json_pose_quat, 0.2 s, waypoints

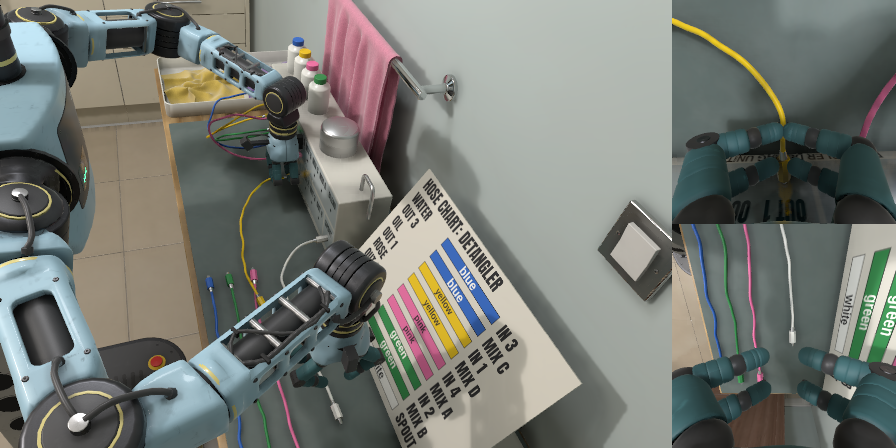R 416 -383 911, 0 0 -100, 100 0 0, 24, tips 19 -20 109, 19 20 109, -19 20 109, -19 -20 109. L 493 157 823, -1 0 -100, 7 100 0, 0, tips 19 6 110, 19 -8 110, -19 -12 108, -19 11 108. Base. Camera 224 -723 1590, 31 65 -69, 93 -34 10
{"right": {"position": [0.416, -0.383, 0.911], "rotation": [0.001, 0.707, 0.707, 0.000], "gripper": 0.024, "thumb": [0.019, -0.020, 0.109], "index": [0.019, 0.020, 0.109], "middle": [-0.019, 0.020, 0.109], "ring": [-0.019, -0.020, 0.109]}, "left": {"position": [0.493, 0.157, 0.823], "rotation": [0.003, -0.037, -0.999, 0.001], "gripper": 0.000, "thumb": [0.019, 0.006, 0.110], "index": [0.019, -0.008, 0.110], "middle": [-0.019, -0.012, 0.108], "ring": [-0.019, 0.011, 0.108]}, "base": [0.000, 0.000, 0.000]}

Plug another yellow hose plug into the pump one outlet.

{"right": {"position": [0.417, -0.383, 0.910], "rotation": [-0.002, 0.711, 0.703, -0.001], "gripper": 0.025, "index": [0.019, 0.021, 0.109], "middle": [-0.019, 0.021, 0.109], "ring": [-0.019, -0.021, 0.109]}, "left": {"position": [0.499, 0.156, 0.824], "rotation": [0.002, -0.035, -0.999, 0.001], "thumb": [0.019, 0.001, 0.107], "index": [0.019, -0.002, 0.106], "middle": [-0.019, -0.009, 0.107], "ring": [-0.019, 0.007, 0.106]}, "base": [0.000, 0.000, -0.001]}
